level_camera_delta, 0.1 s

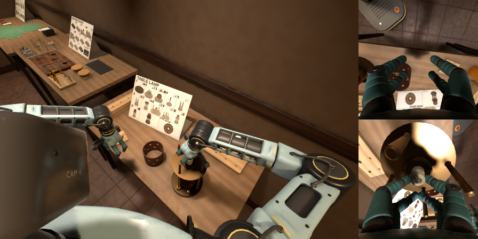R 49 619 376, -15 96 23, -84 0 -55, 20, tips 19 -19 130, 19 18 131, -19 7 127, -19 -6 126. L -282 662 431, -2 100 1, -83 -2 56, 45, tips 19 31 131, 19 -30 131, -19 -31 131, -19 31 131. Base. Camera 857, 2 72 69, 100 -2 0

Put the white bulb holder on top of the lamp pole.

R508501503501559500485t500511496i500482493m500495497r500505497 L500500500500500500501t500499500i500500500m500501500r500500500 B500500500
